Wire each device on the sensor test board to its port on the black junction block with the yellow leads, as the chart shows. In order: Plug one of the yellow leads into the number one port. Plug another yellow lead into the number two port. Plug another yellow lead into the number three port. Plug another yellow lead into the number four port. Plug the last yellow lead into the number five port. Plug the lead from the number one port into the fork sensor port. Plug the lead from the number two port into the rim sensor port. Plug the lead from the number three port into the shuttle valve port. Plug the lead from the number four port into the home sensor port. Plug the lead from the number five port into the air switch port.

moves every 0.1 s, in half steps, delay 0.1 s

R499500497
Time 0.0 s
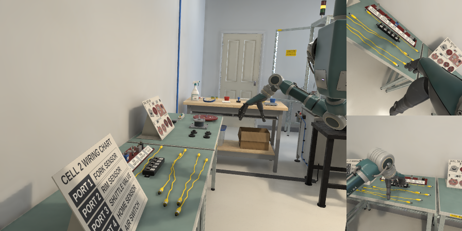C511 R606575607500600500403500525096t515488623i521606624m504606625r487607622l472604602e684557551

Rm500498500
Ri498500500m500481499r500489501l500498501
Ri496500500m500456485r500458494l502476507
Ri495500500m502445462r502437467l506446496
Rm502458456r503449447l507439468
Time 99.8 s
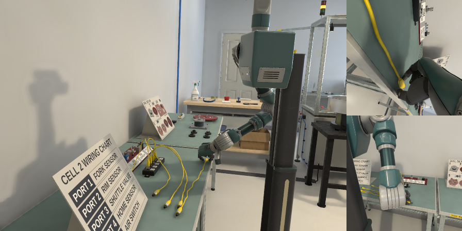C511 R552637624520571568404500528013t514527624i515567625m506543574r490540566l478539559e633562611

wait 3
Rt500501500i500498500
Rt500505500i500495500
Re496500517
Rt500504500i501495500
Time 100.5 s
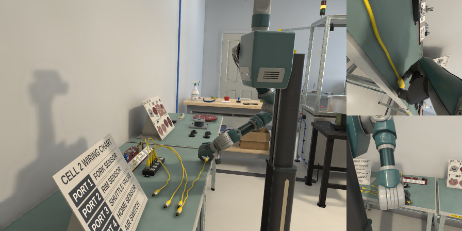C511 R552637624520571568404500528009t515530624i515564625m506543574r490540566l478539559e634562610

Rt500504500i501495500
Rt500504500i501495500
Rt500504500i501494500
Rt501510497i502488496m500500499l501500499
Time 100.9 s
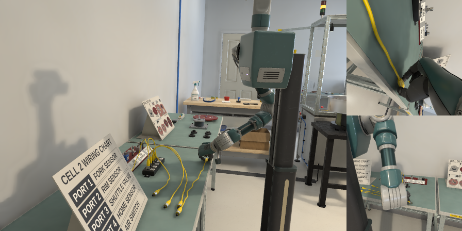C511 R552637624520571568404500528004t515533625i516561626m506543574r490540566l478539559e633562612

Rt503524490i505475488m500500497r500500497l501501498
Rt504532484i506467482l501500497
Rt503526489i505475488m500500497r500500497l501500497
Rt502518493i503483493m500500497r500500497l501500498
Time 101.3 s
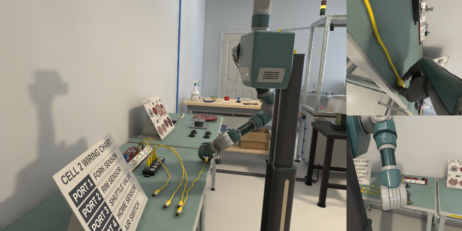C511 R552637624520571568404500528001t515535624i516558625m506544571r490540563l479539557e633562612

Rt502516494i503484494m500500497l501500498
Rm500500497r500500497l500500498
Rm500500497l500500498
Rt502520493i503481492m500500497r500501497l500500498
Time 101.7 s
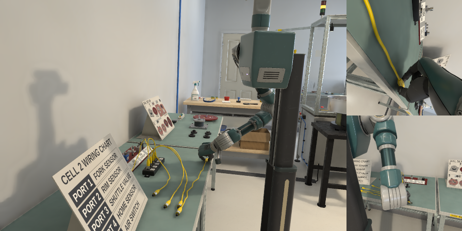C511 R552637624520571568404500528002t515534624i516558625m506544568r490540560l479539554e633562612

Rt503524490i504477489m500500497l500501498
Rt504528488i505473487m500500497r500501498
Rt503523491i504479490m500500497r500501498l500501499
R498496499t502517494i503484494m500501498l500501499e498498511
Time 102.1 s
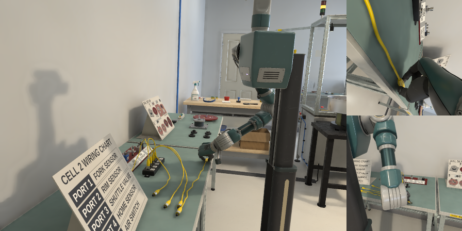C511 R552637624520571568404500528002t515534624i516558625m506544564r490541557l479540552e633562612

R498492499e495496518
R498484496r499501499l500501499e499496516
R498478492
R498472489
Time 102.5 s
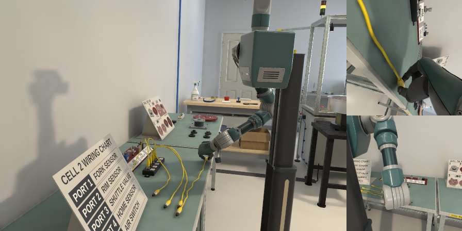C511 R551635623519571568404500528002t515534624i516558625m507545563r490542556l478541551e633561615

R498468489e502494511
R498478492e499496516
R498490496
hold
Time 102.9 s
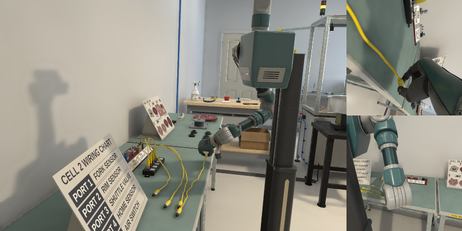C511 R551630622519571568404500528002t515534624i516558625m507545563r490542556l478542551e634560616

R499500497
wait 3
R497502498
hold
hold
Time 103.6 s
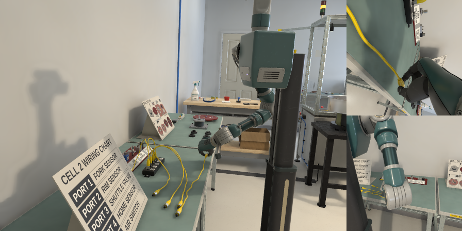C511 R551630622520571568404500528002t515534624i516558625m507545563r490542556l478542551e633561616

hold
R494480498494496501500
R487456501486494503500
R480428516471492508500
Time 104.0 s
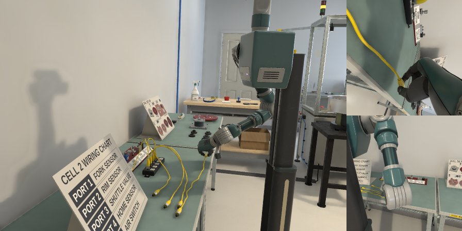C511 R550628622519572567404500527002t515534624i516558625m507545563r490542556l478542551e634560617

R476412534456490510500
R472422551443486511500t503518493i503482492r500501500e517410634
R463444557435482513500t504522491i504478490e493388657
R432468540431482511500t503518493i503482492e451402651
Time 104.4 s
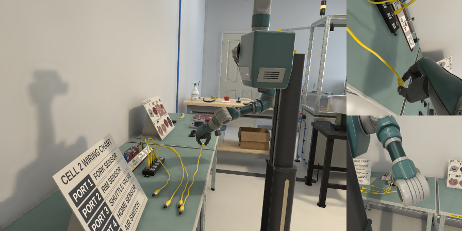C511 R546614628510589544402501520002t515534624i517558625m507545563r490543556l478542551e638548635

R400482515431482508500t503523491i504479491e408428633
R377494495435484506500t503526489i505475489e373446618
R373498488440486505500t503529487i504472486
R394500492451490502500t504532485i504468483
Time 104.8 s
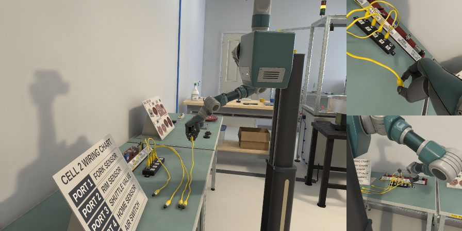C511 R527610631500600498400500505002t516535624i518558625m507545563r490543556l478542551e621532664

R421502494464494501500t505536482i507466480
R438504494471496501500
R442504494472494499500e408468522
R449504498477494499500e417470516
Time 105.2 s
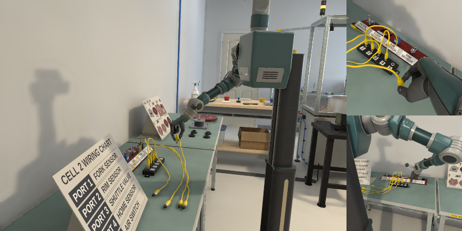C511 R508610628501595469400500498001t516535624i516558625m507545563r490543556l478542551e597524675

R457504504483498501500
R466506502486498500500
R468504494484498499500t504533483i506468482
R467502488482496498500t503526489i505475488m500500499r500500499
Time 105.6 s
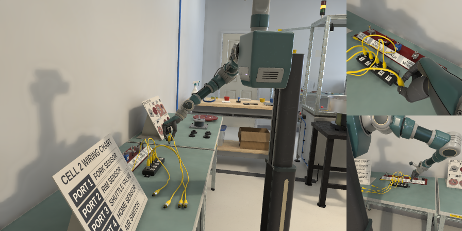C511 R498611628503590456400500495001t516535624i516558625m507545563r490543556l478542551e584521676

R467502488482496498500t502518494i503482493m500501499r500501498l500501499
R465502492483496501500t502516495i503484494r500500499
R454518494475494498500t502516494i503484494
R438536494464492496500t502517494m500500501l501500501
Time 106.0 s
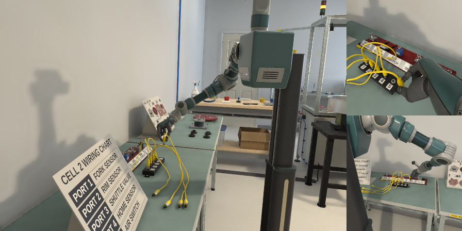C511 R491611626505583445400500492003t516534624i517558625m507546562r490544555l478542550e583533671

R449544491464492496500t502518493i502483493
R474544493477494499500t502521492i503479491m500499501r500500501
R497532498488496500500t503525490i504476489
Rt503529487i504472486
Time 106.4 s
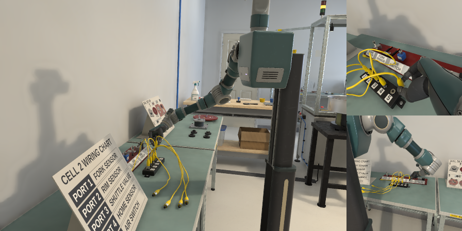C511 R481619624510568428401500486002t516534624i517558625m507545563r490543555l478542551e572551656

Rt504530486i505471485
Rt503523491i504478491m500500499r500500499
Rt502516494i502484494
hold
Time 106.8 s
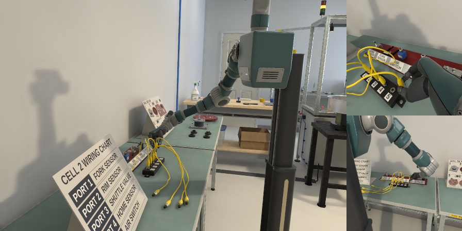C511 R481621624511567427401500485002t515535624i516558625m507545563r490543556l478542551e571552654

hold
R502496497m500500501
hold
hold
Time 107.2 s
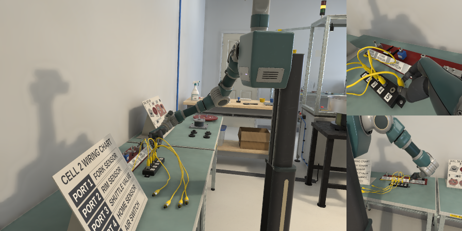C511 R481621624511567427401500485002t515534624i516558625m507545562r490543555l478542551e571552654

hold
hold
R508500484499500502500
R512502467e512502500
R515506455498502503500e514506497
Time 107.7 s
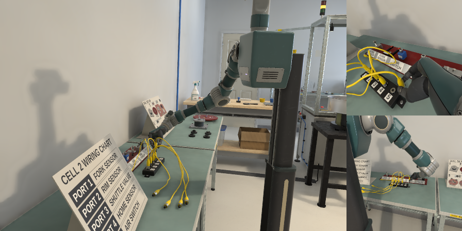C511 R481621623511567426401500485002t515534624i516558625m507545563r490543555l478542551e572552654

R512508455
R510512466
R505512482
R503510495
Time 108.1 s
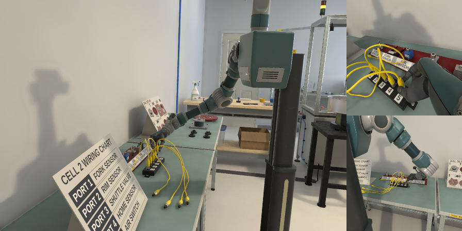C511 R483623615509566426401498486002t515534624i516558625m507545563r490543555l478542551e574554653

R502508497
R502508497
R502508497
R503508499
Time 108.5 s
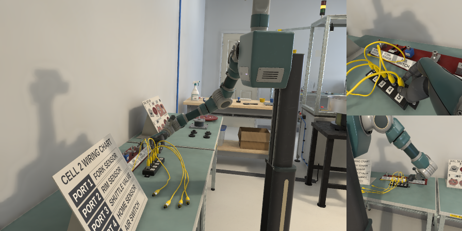C511 R483625614509566426401498486002t515535624i516558625m507545563r490543555l478542551e574555652

hold
R503506499t502520492i504480491
R504504498t502524491i505476489
Rt502527488i505473486
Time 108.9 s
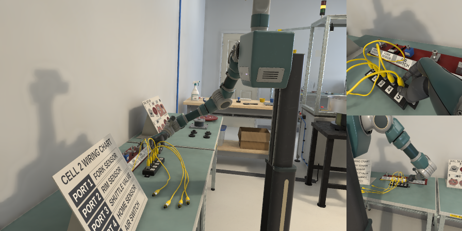C511 R483626614509566426401498486002t516535624i516558625m507545563r490543555l478542551e573555651

Rt502531486i505470484
Rt503534483i507467482
Rt503536482i507466481
hold
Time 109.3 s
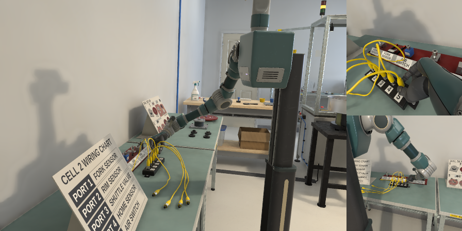C511 R483626614509566426401498486001t516535624i516558625m507545563r490543555l478542551e573555651

R506506499i507466480
R506510499
R507514497
R507516497
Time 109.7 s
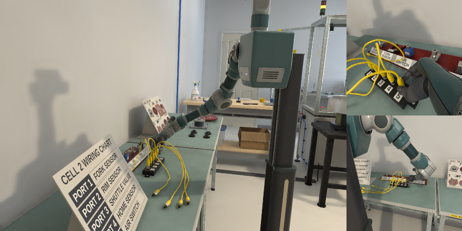C511 R483627614509566425401498486001t516535624i516558625m507545563r490543555l478542551e573556651

R507520497
R508522498
R508524498
R508522498
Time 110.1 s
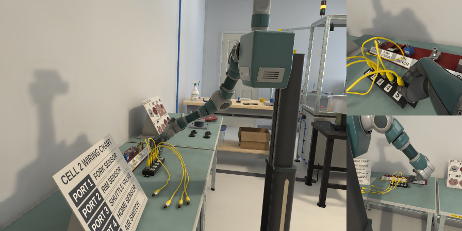C511 R483628614509566425401497486001t517535624i517558625m507545563r490543555l478542551e572557649

hold
R509518496
R507510497
R507502497
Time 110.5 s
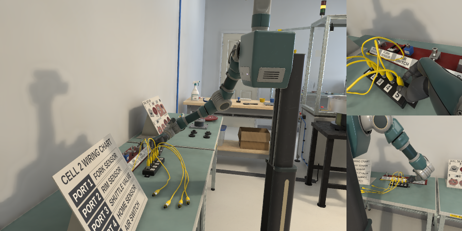C511 R483629614508566425401497486001t518535624i517558625m507545563r490543555l478542551e572557648

hold
R507504497
hold
R507504497
Rt503527488i505473487
R507502497t501510497i502490497
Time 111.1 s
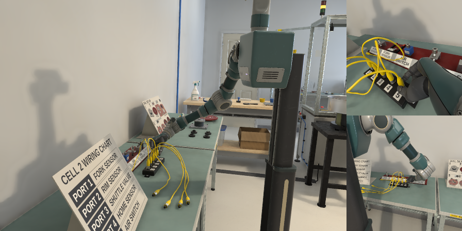C511 R483628614509566425401498486001t517535624i516558625m507545563r490543555l478542551e573557649

R506498499t500499500i500501500
Rt500499500i500501500
Rt500498500i500501500
Rt500498500i500501500
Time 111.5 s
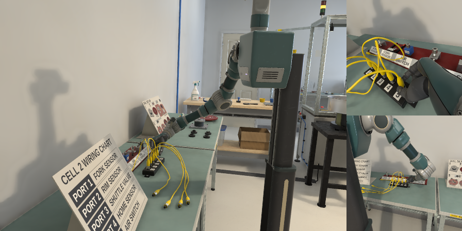C511 R484628614509566426401498486005t517533624i516561626m507545563r490543555l478542551e573556650

R503496499t500498500i500501499
R502488511
R499474523
R497454534
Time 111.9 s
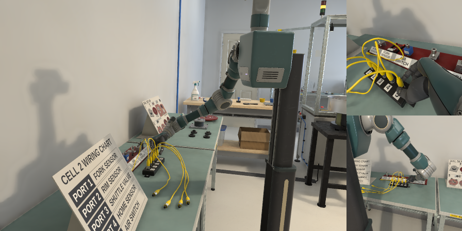C511 R484627616509566426401498486007t517531624i516562625m507545563r490543555l478542551e573556650

R496436540t499499500i499500500m500501503r500499502l500500502
R497410538m500500505r500498506l501498505e512450552
R497386531i499501501m500497506r500498504l501497506e518434561
R498372518m500499506r500499506l500499503e520426562
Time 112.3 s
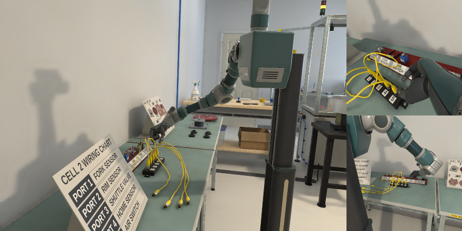C511 R483611624509567426401498486008t516531624i515562625m507545566r490541559l479541554e576549659

R501366506m499501504r500499505l500500502e516422557
R501364498m499501504l500500502e514416552
R502368497e510416544
R502382497499498502500m500500502r500500501e506422535
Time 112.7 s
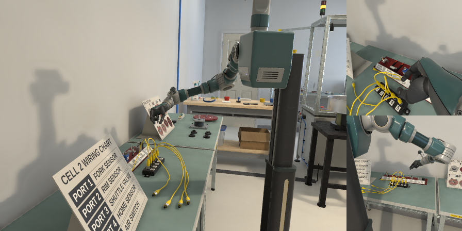C511 R482584626509567426401498486008t516531624i515563626m506544572r490540565l478540557e580531671

R502398497m500500502r500500501l500500501
R502422497
R502446497
R502470497l501499501
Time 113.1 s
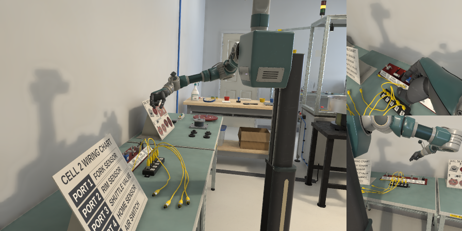C511 R482564626509567426401497486008t516531624i515563626m506544574r490540566l478540559e581516678

hold
hold
hold
B500500503
B499501513
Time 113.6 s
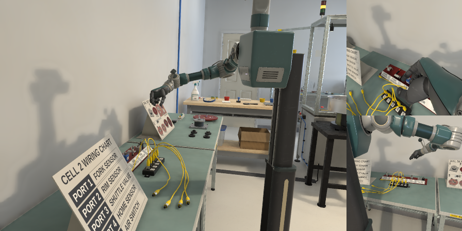C511 R482562626509566426401497486008t516531624i515563626m506544574r490540566l479539559e581513678

B497501529
B495502544
B494502556
R502498497 B493503565
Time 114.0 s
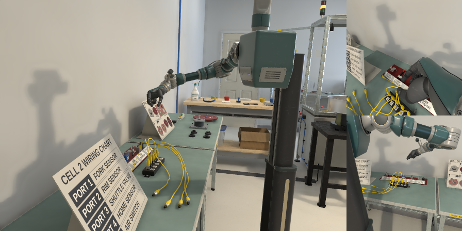C511 R479562617514566427402497478008t516531624i515563626m506544574r490540566l479539559e573513676

B493503572
B493503575
B493503575
B492503571
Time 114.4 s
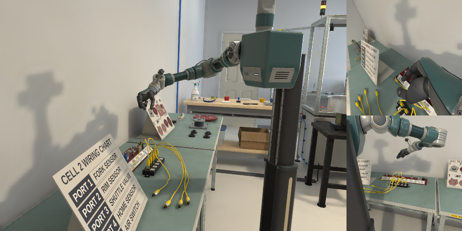C511 R472562589529566431409497459008t516531624i515563626m506544574r490540566l479539559e552513666

B493503564
B494503553
B496502541
B498501527
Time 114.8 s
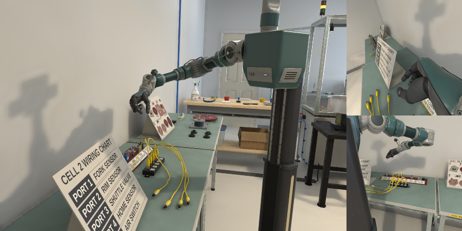C511 R471562562542566438418497442008t516531624i515563626m506544574r490540566l479539559e535513653

B499500512
hold
hold
hold
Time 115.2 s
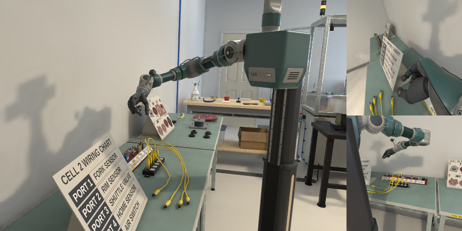C511 R471562555545566440421498438008t516531624i515563626m506544574r490540566l479539559e531513649

hold
hold
hold
hold
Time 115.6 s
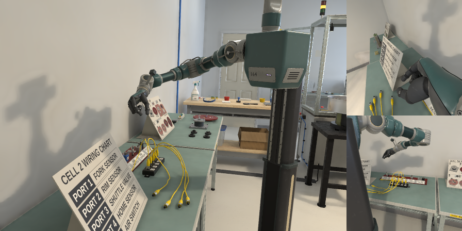C511 R472562555545566440421497439008t516531624i515563626m506544574r490540566l479539559e531513649

hold
R503504499
R504514498e500518500
R504526498e500532500
R503538499e500542500
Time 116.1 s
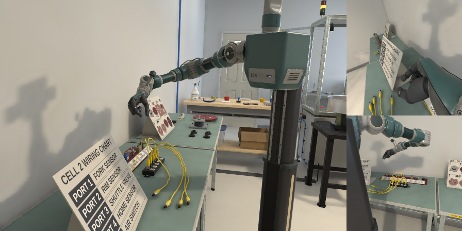C511 R472564555544567440421497439008t516531624i515563626m506544574r490540566l479539559e531515649

R503546499e501550498
R504554500e502558497
R504550500e504554498
R503540499e501544498
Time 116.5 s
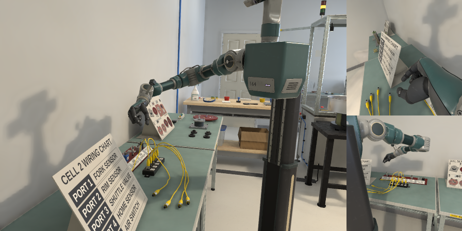C511 R472575555545566440421497439008t516531624i515563626m506544574r490540566l479539559e532525649

R504534498e500538500
R504536498e500542500
R503540499e500546500
R503542499e500548500
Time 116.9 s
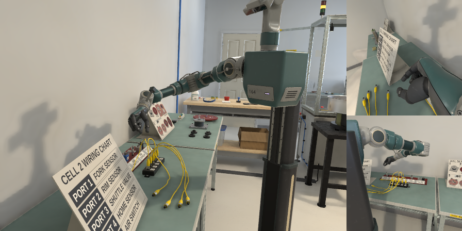C511 R472583555545566440421497439008t516531624i515563626m506544574r490540566l479539559e532533649

R503546499e501550498
R503542499e501546498
R503538499e501542498
R503534499e500538500
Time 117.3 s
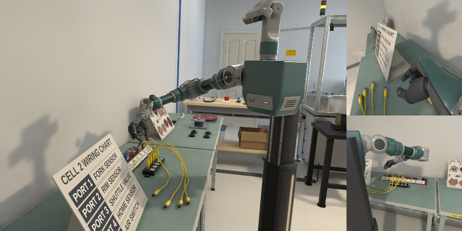C511 R472593555545566440421497439008t516531624i515563626m506544574r490540566l479539559e532543649

R503536499e500542500
R503540499e500546500
R504542498e500548500
R504540498e500544500
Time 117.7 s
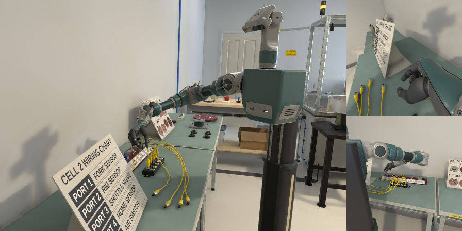C511 R472601555545566440421497439008t516531624i515563626m506544574r490540566l479539559e532551649

R503532499e499538502
R503520499e499528502
R503508499
hold
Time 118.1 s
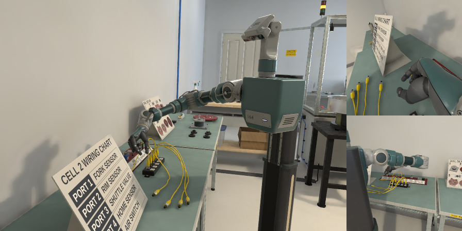C511 R472607555545566440421498439008t516531624i515563626m506544574r490540566l479539559e531558649

hold
hold
hold
R499502494508488505500
R494502484516474512500
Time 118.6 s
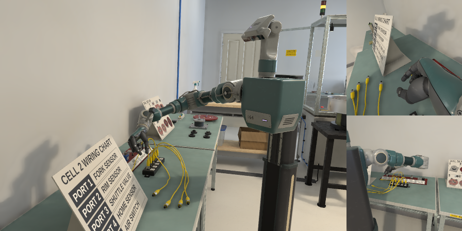C511 R472607555545566440421497439008t516531624i515563626m506544574r490540566l479539559e531559649

R488504474522456521500e462560445
R486508470527444529500e452566427
R484510466527438536500e444550420
R485508464524436541500e445528422
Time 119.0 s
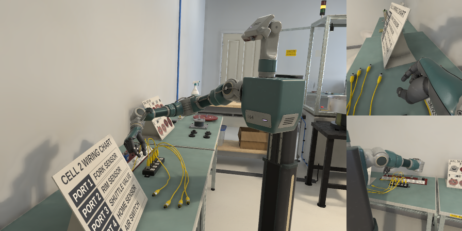C511 R469609552548580464442498418008t516530624i515563626m506544574r490540566l479539559e524568639

R488508466519434545500
R490508467513434546500
R490512470508434548500
R489512472503434547500
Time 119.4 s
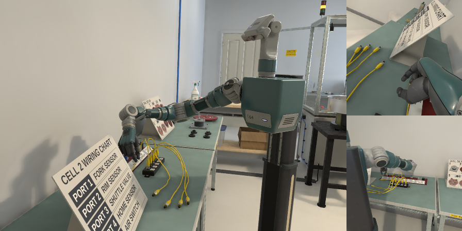C511 R465612546529596496487500401008t516530624i515563626m506544574r490540566l479539559e514573624

R489512472498434548500
R490512475492434547500
R489514476485434545500
R488514478480432542500
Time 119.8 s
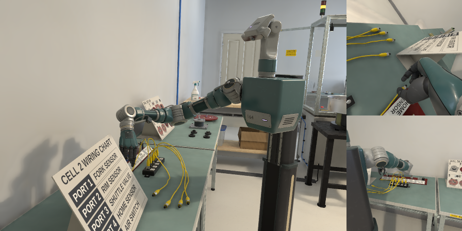C511 R461615540495600501534502406008t516530624i515563626m506544574r490540566l479539559e510575617

R487514480475432539500
R486516481470434536500
R485520483467434533500
R483526482465434530500
